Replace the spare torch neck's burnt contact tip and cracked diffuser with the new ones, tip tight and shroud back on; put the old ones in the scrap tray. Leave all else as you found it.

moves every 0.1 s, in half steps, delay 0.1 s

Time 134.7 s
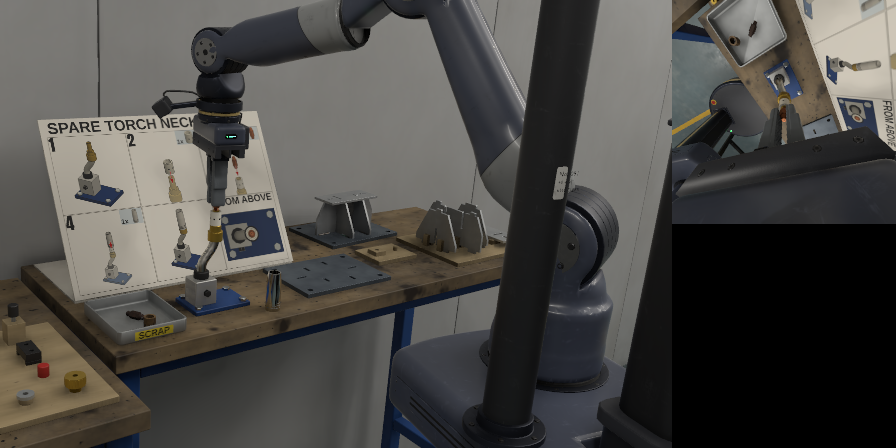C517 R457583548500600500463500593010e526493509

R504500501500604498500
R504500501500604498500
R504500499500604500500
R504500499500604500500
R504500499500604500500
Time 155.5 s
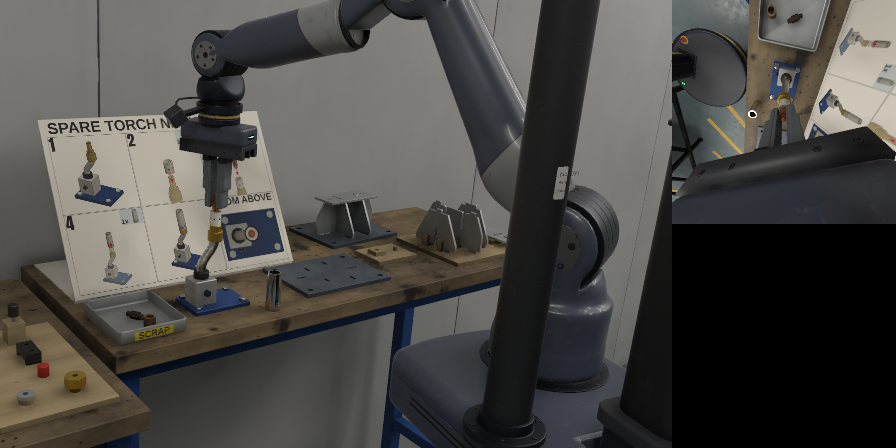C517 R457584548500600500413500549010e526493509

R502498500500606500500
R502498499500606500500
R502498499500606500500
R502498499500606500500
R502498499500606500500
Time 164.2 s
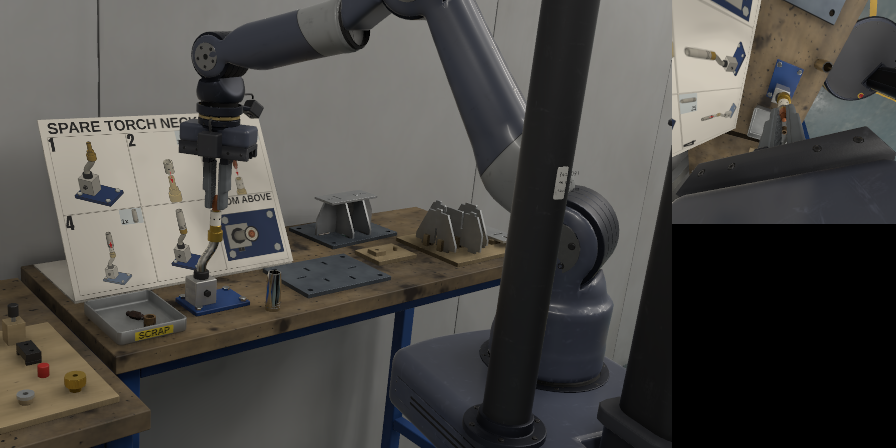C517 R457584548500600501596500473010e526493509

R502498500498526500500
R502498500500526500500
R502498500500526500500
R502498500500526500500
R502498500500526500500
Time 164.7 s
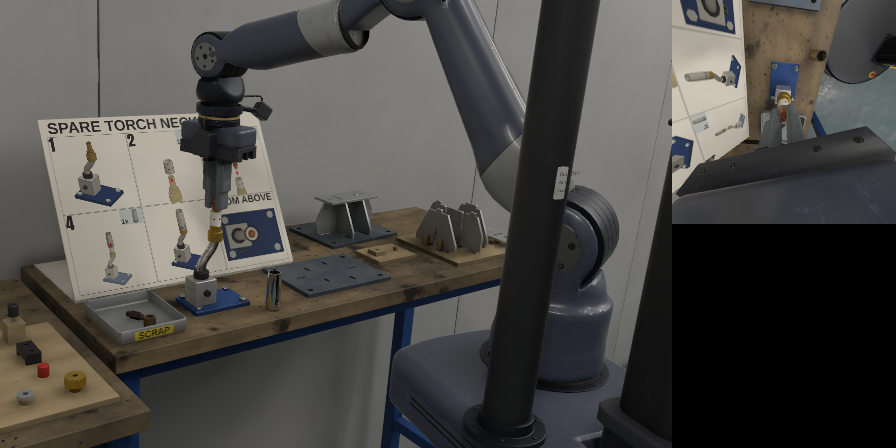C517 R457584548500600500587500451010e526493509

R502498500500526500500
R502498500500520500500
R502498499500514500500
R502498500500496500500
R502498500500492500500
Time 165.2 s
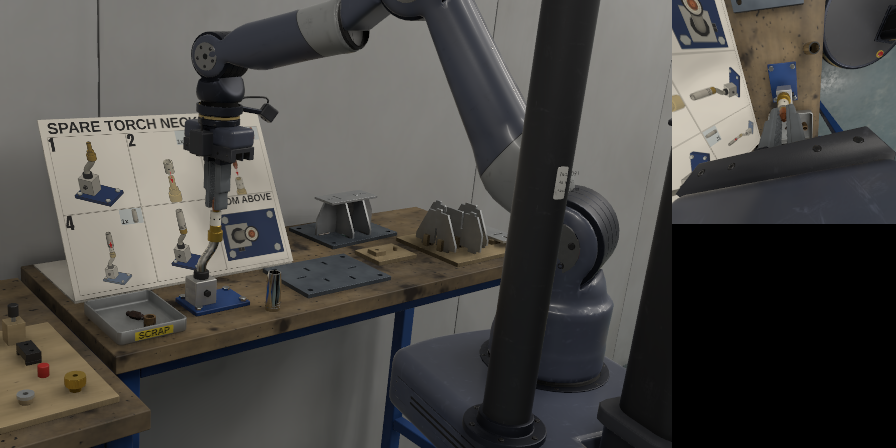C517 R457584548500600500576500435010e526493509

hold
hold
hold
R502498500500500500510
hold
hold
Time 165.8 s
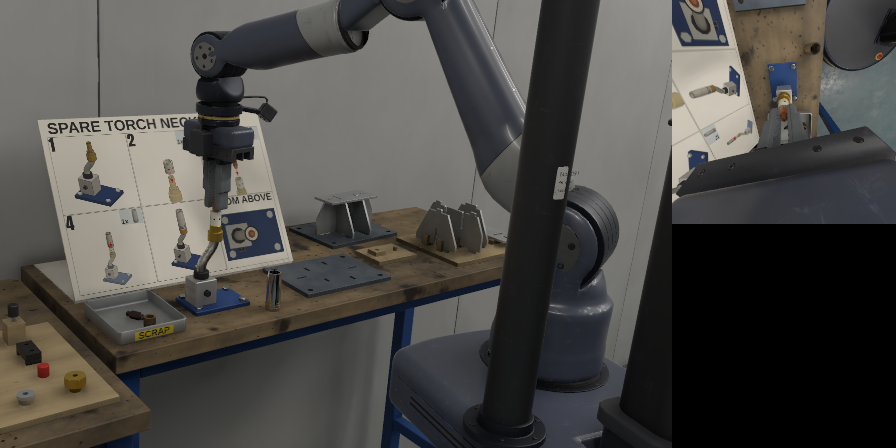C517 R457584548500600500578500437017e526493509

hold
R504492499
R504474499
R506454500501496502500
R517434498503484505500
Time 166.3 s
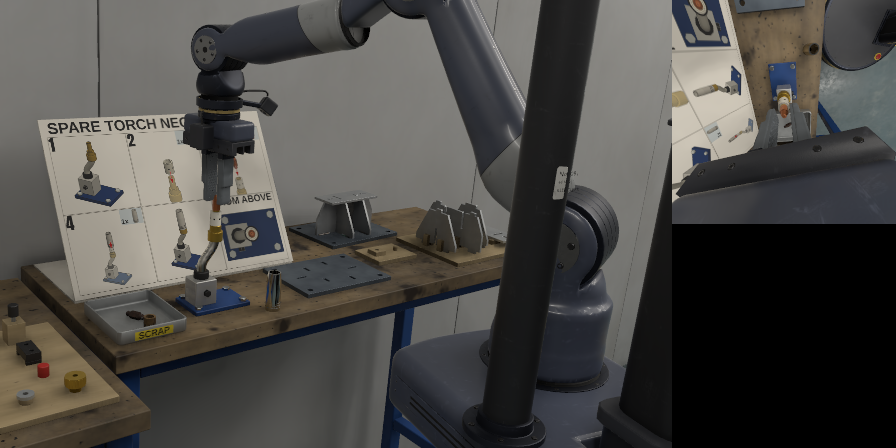C517 R457580548500600500578500438020e526493509

R532432498505468505500
R549460496508450508500
R559492497512436511500
R561508497516430510500
R554516499518430509505
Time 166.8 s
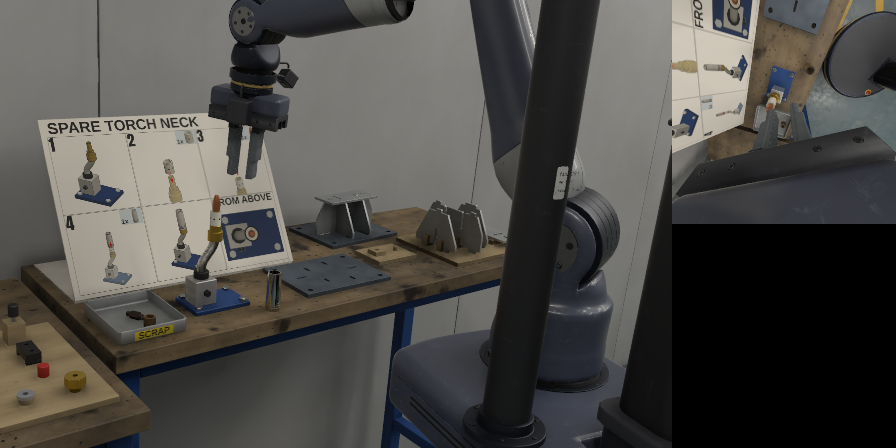C517 R468571548491599506597510476020e540484503

R544526499519432507500
R535536499519432505509
R527546501522432504500
R520554501524432504506
R516560500526432503500
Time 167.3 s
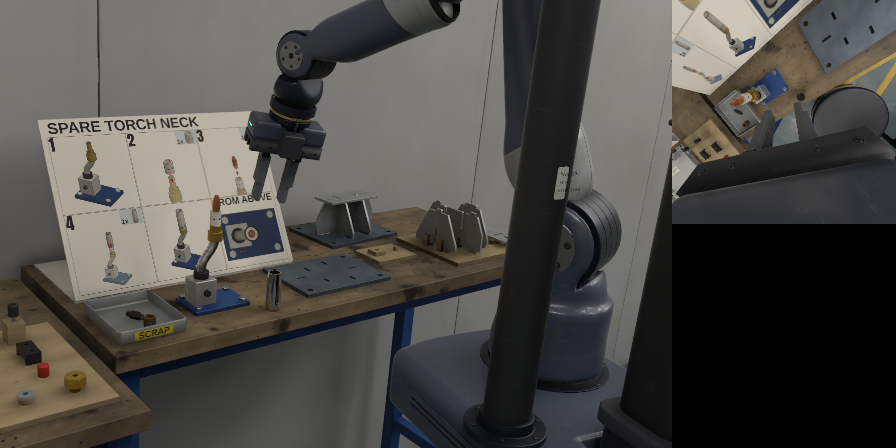C517 R478580548479596515590513542034e550479498

R514564502526438503504
R512572501525448500500
R510574502521460499500
R504558501510478501500
R502536499504492501500
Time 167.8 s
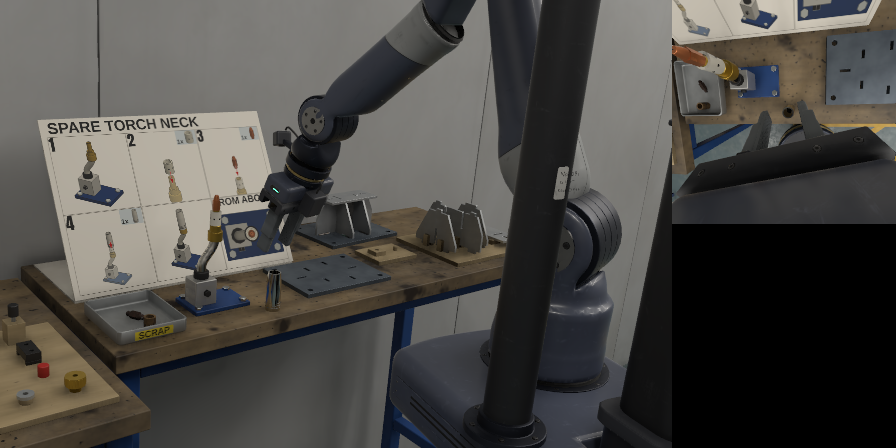C517 R480599548469592522559500581040e546481502

R502516499
hold
hold
R502518500
R502538500498502500500
R502554499
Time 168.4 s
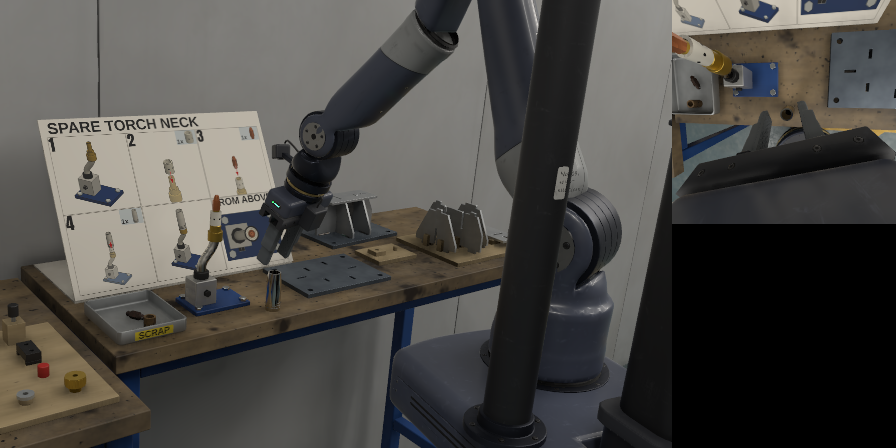C517 R480604548468592523557500582040e542483504

R502558499500500500500
R502548500
R502530500
R502514500
R502504499
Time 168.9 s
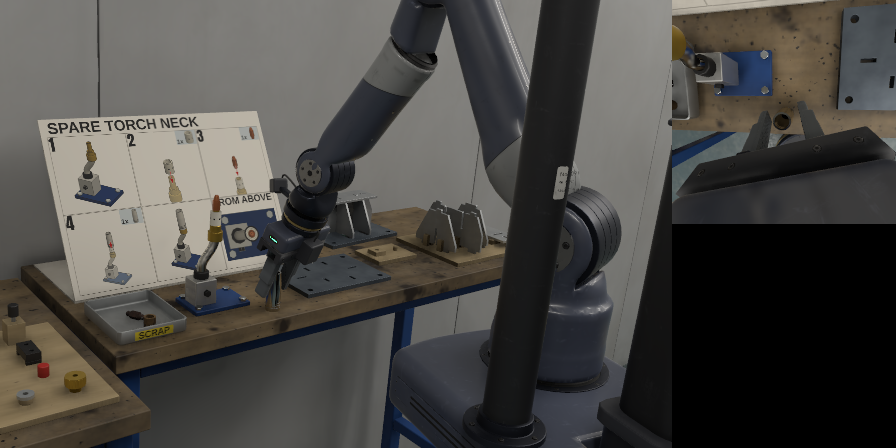C517 R480617548468592522558500582040e533489511

hold
R502498500500500500460
R502498500
hold
hold
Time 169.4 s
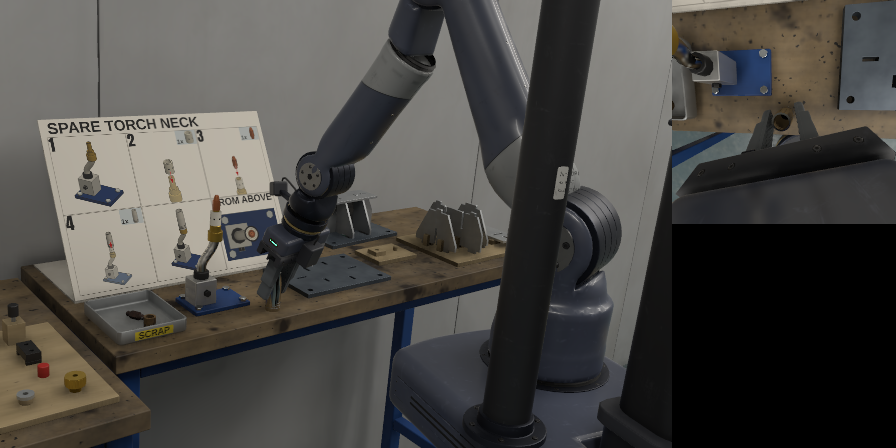C517 R480618548469592522558500582027e533490511

hold
hold
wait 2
R502478500
R502454500
R500424498
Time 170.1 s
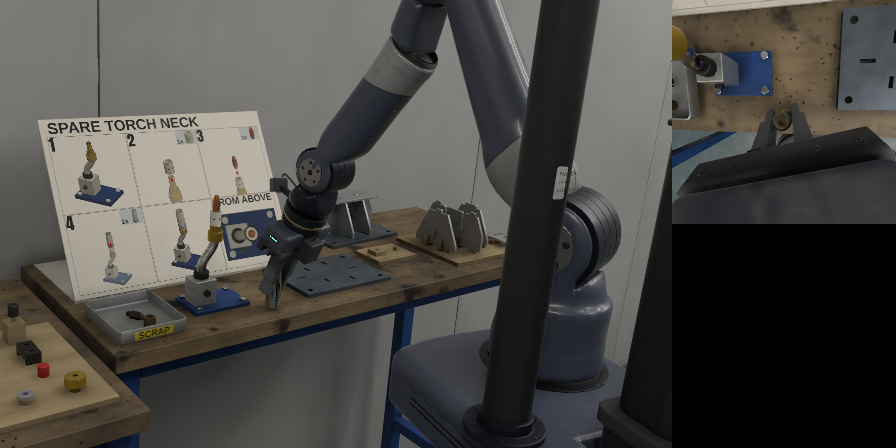C517 R480615548469592522558500582022e534489510

R498402500500498500500
R494388500500496500500
R490384499500494500500
R488382499500494500500
R484384500500494500500
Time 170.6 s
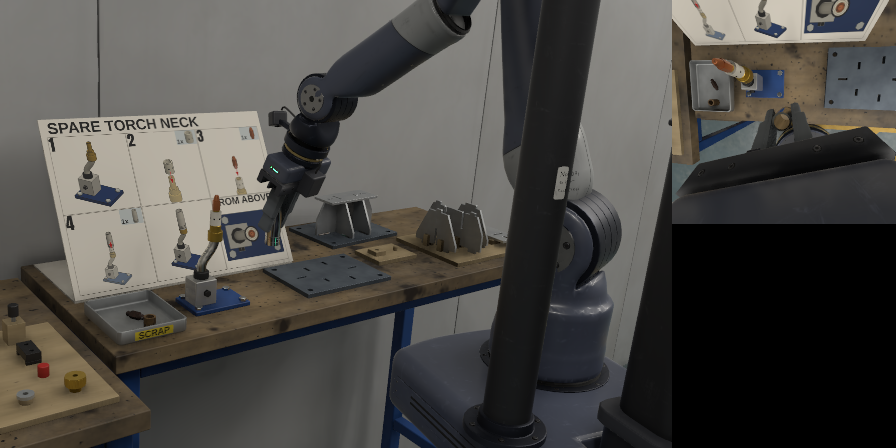C517 R478587548468592522555500583022e550479499

R464392503500494500500
R439412503500494500500
R412444504500494500500
R403482506500494502500
R433522505
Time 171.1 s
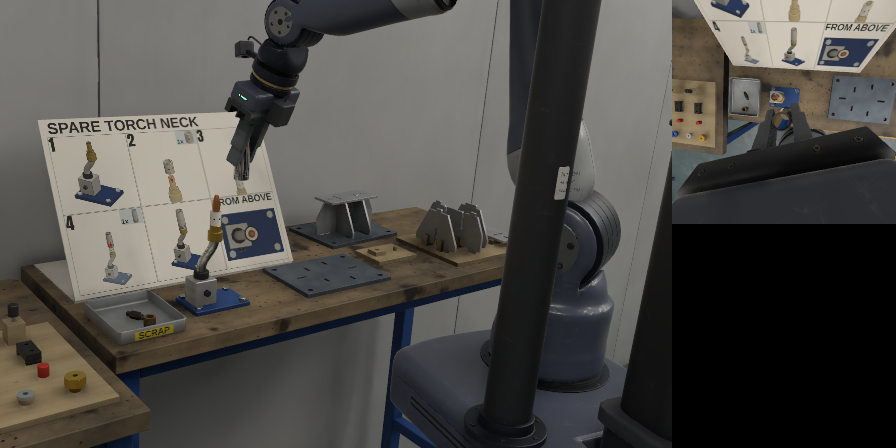C517 R462564549467592520551499586022e551478495

R473548501
R498546500
R502536500500500500500
R504528501
R504524501
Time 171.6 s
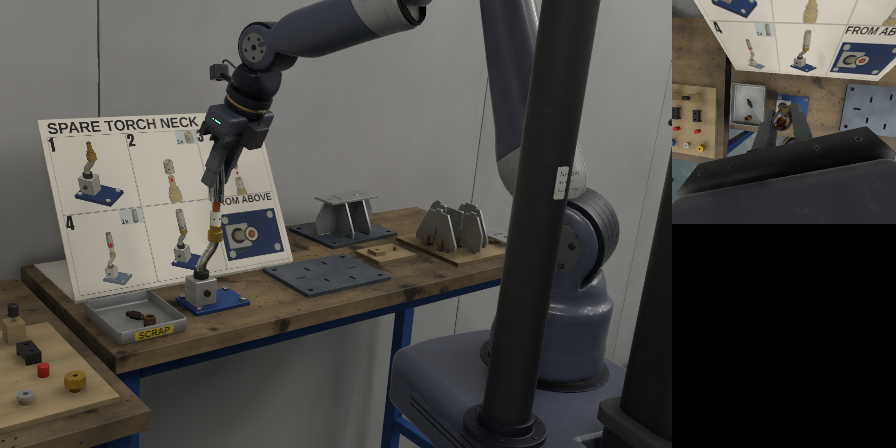C517 R456575549467592519550500587022e542482500

R504512499
hold
hold
R502498500
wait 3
R502502499
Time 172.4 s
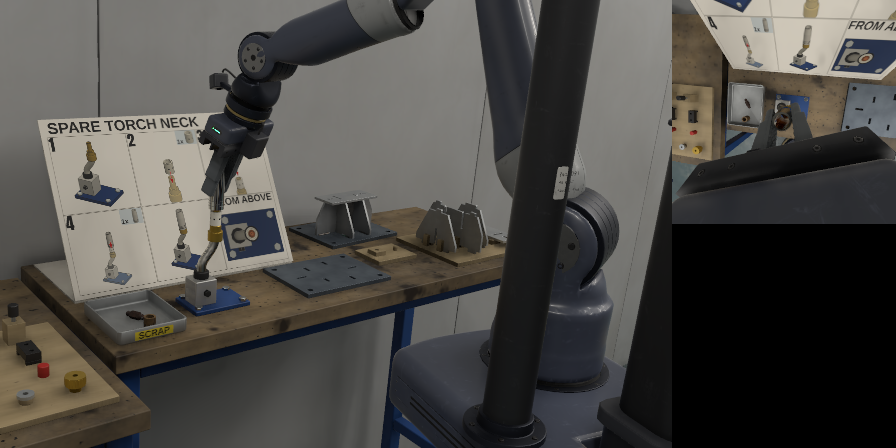C517 R456578549467592519550500587022e541483501

R502504499
R502504499
R502502500
R502502500
R504502501
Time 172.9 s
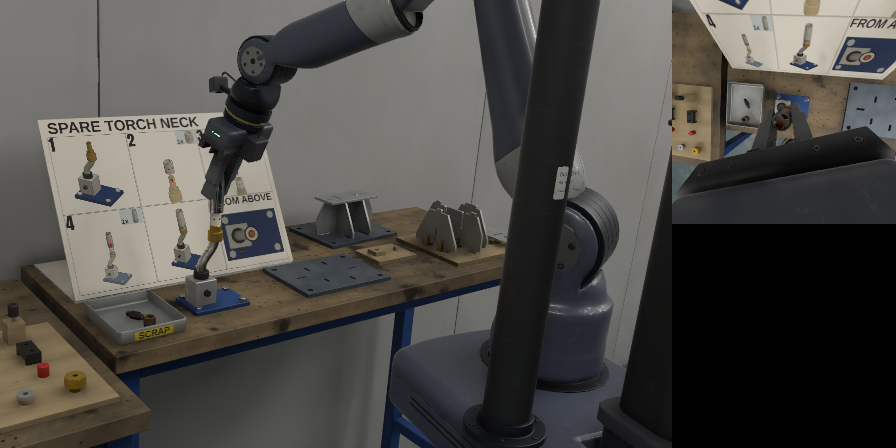C517 R456579549467592519550500587022e540483501

R504506499
R502508499
R502508500
R502508500
R504508499
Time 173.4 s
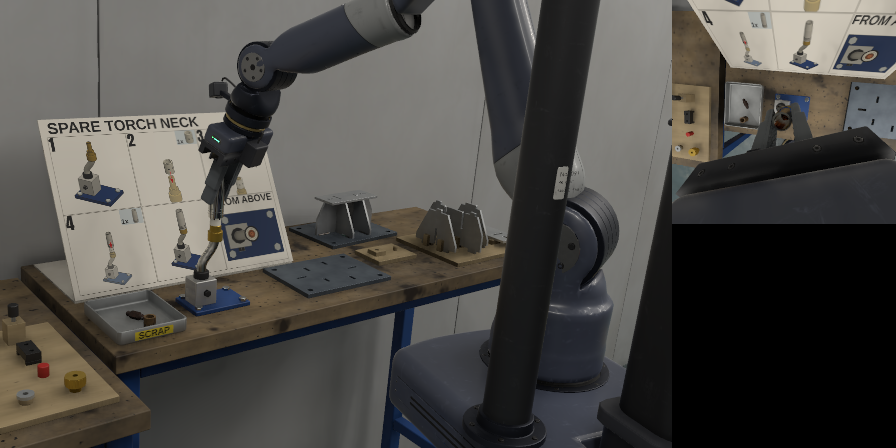C517 R456581549467592519550500587022e539483501

R504508499
R502510500
R502510500
R502508499
R502506499
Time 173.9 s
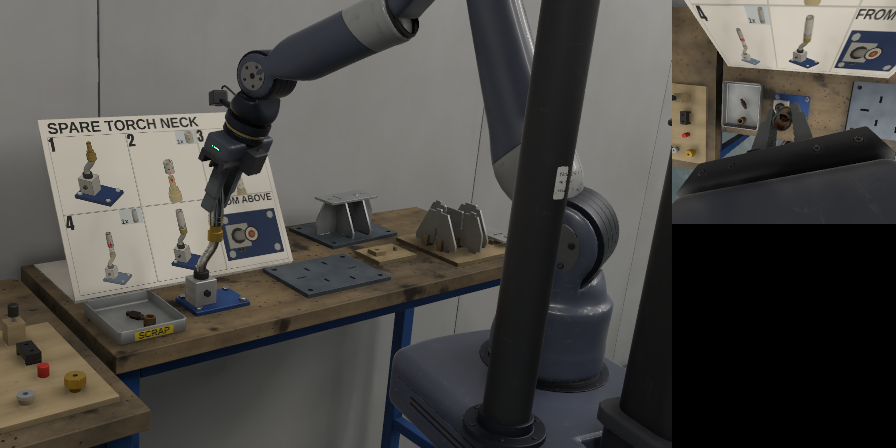C517 R456584549467592519550500587022e538484502

R502508500
R504508501
hold
hold
hold
R502504499
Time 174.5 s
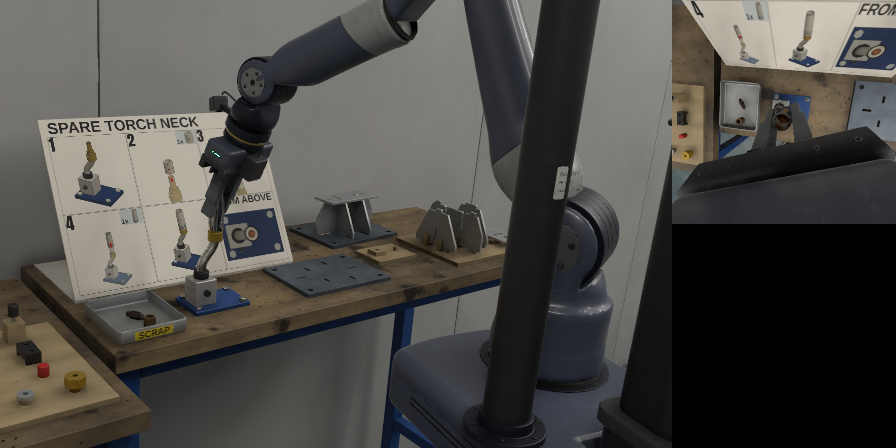C517 R456586549467592519550500587022e537485503

R502512500
R502514500
R502518500
R502522500
hold
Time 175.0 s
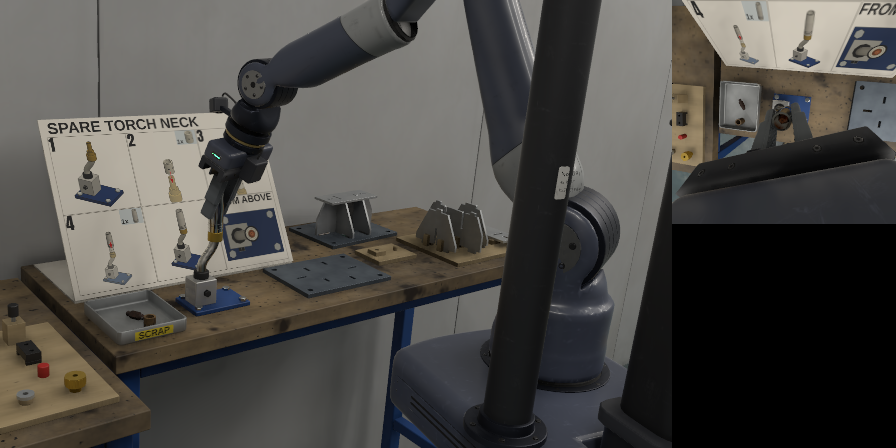C517 R456587549466592520550500587022e537485503

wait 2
R502514500
R502508500
R502502499
R502498499
R502496500
hold
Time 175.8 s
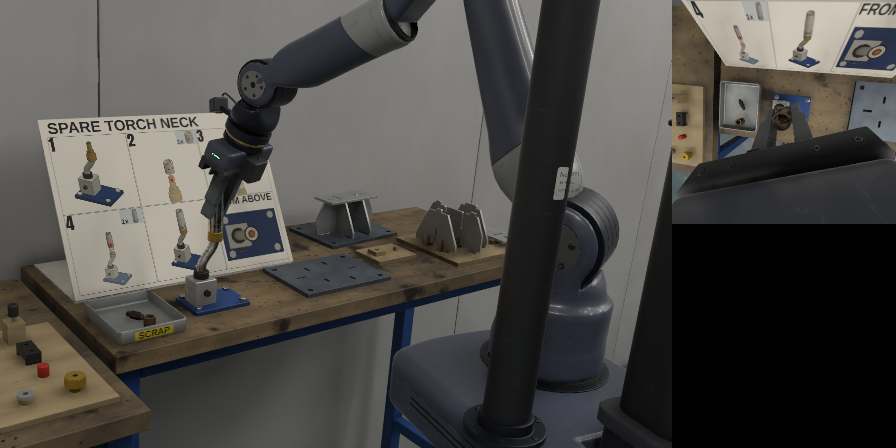C517 R456587549466592520550500587022e537485503

hold
R502496500500500500518
hold
R504498499498500500500
hold
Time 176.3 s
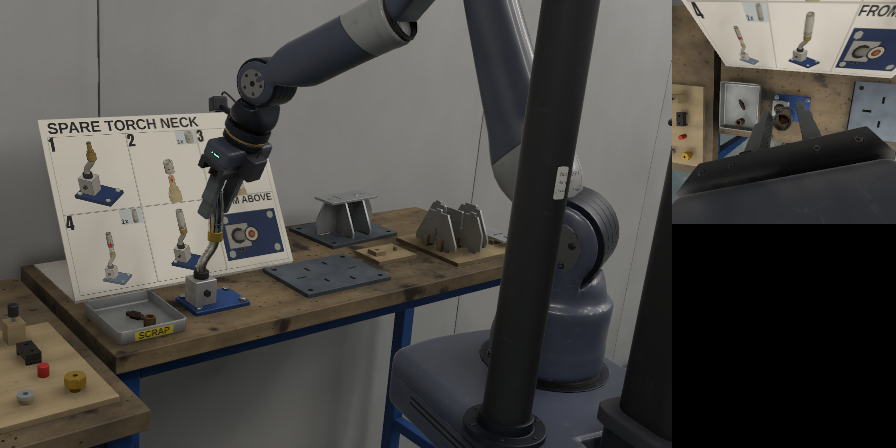C517 R456586549466592520550500587040e537485503

R502486499
R502464500
R507436498500500500508
R517408492
R534400482500500500519
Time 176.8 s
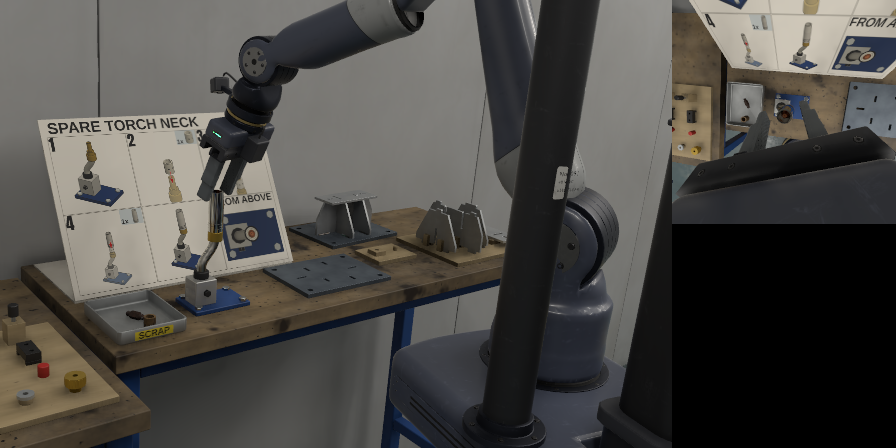C517 R457576549467592519550500587048e541483501

R556408469
R560432466500500500513
R546454475
R526474486
hold
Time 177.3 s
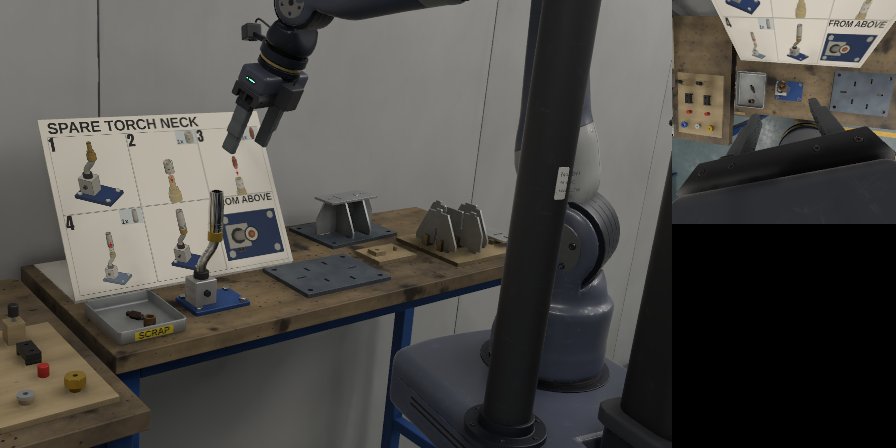C517 R468557542466592520550500587070e558476491

hold
hold
hold
hold
hold
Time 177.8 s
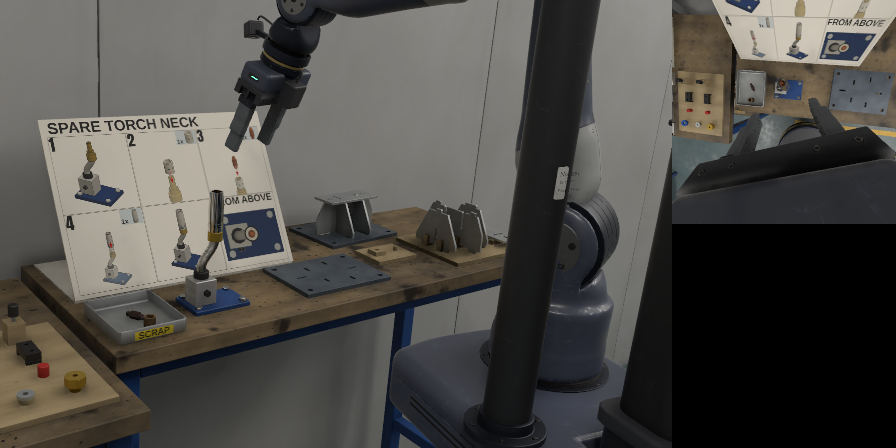C517 R469557542466592519550500587070e559476490

hold
hold
hold
hold
hold
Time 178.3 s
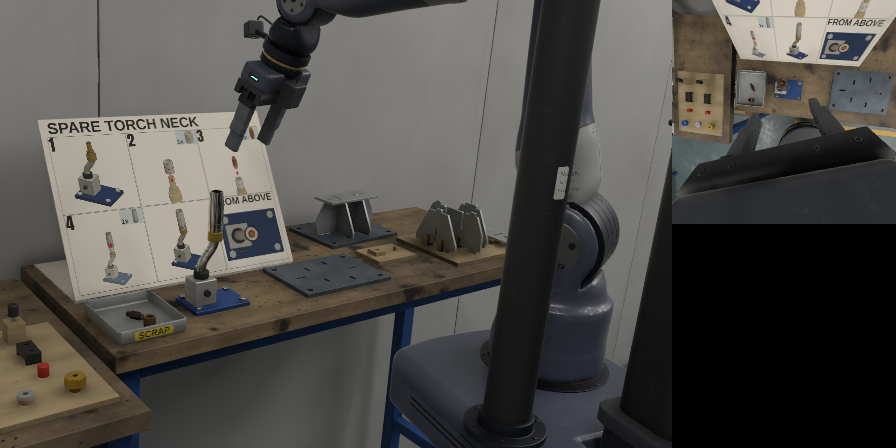C517 R469557542466592519550500587070e559476490

done
